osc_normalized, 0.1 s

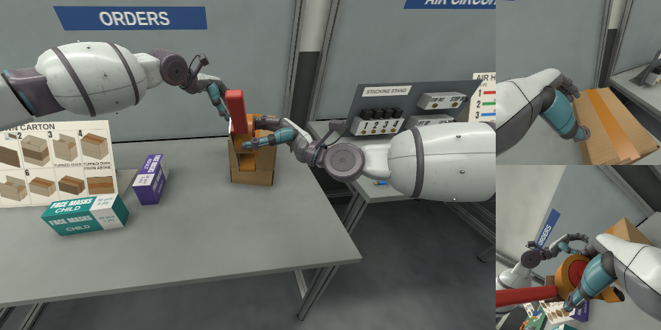R 718 -7 302, 6 100 -5, 100 -6 0, 103, tips 22 -6 154, 29 118 155, 5 118 155. L 935 69 284, 2 -53 -85, -99 10 -9, 77, tips 21 -8 153, 30 -106 155, 6 -105 154. Base. Head 0 38. Camera 240 -1 562, 79 0 -62, 0 -100 0

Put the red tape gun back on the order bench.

[-0.009, 0.009, -0.021, -0.029, -0.017, 0.053, -0.48, 0.000, 0.000, 0.000, 0.000, 0.000, 0.000, 0.000, 0.000, 0.000, 0.013, 0.014, 0.042, -0.042, -0.018, 0.014, 0.00, 0.000, -0.021, 0.000, 0.000, 0.020, 0.000, 0.000, -0.009, 0.000, 0.000, 0.000, 0.000, 0.000, 0.000]
